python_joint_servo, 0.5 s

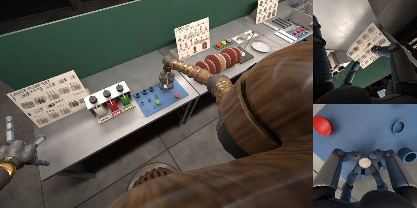R joints 55 53 -88 62 55 -75 -6, 712 -465 833, 0 0 -100, 95 30 0, 43, tips 0 -32 179, 31 0 179, 0 31 179, -30 0 179. L joints 100 77 -125 133 9 -46 -23, 570 439 1082, 75 2 -66, -3 100 0, 57, tips 0 39 179, 146 0 158, 0 -38 179, -145 0 158. Torso joints 544. Base. Camera 96 -32 1772, 45 -25 -86, -48 -88 0
right.servo_j([0.958, 0.917, -1.541, 1.081, 0.965, -1.302, -0.104])
right.gripper.move(0.043)
right.move_thumb(0.000, -0.032, 0.179)
right.move_index(0.031, 0.000, 0.179)
right.move_middle(0.000, 0.031, 0.179)
right.move_ring(-0.030, 0.000, 0.179)
left.servo_j([1.750, 1.337, -2.181, 2.325, 0.165, -0.802, -0.394])
left.gripper.move(0.057)
left.move_thumb(0.000, 0.039, 0.179)
left.move_index(0.146, 0.000, 0.158)
left.move_middle(0.000, -0.038, 0.179)
left.move_ring(-0.145, 0.000, 0.158)
torso.move(0.544)
base.move(0.000, 0.000, 0.000)

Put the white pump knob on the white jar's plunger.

right.servo_j([0.962, 0.917, -1.542, 1.089, 0.962, -1.305, -0.100])
right.gripper.move(0.020)
right.move_thumb(0.000, -0.024, 0.179)
right.move_index(0.024, 0.000, 0.179)
right.move_middle(0.000, 0.026, 0.179)
right.move_ring(-0.024, 0.000, 0.179)
left.gripper.move(0.058)
left.move_middle(0.000, -0.039, 0.179)
left.move_ring(-0.146, 0.000, 0.158)
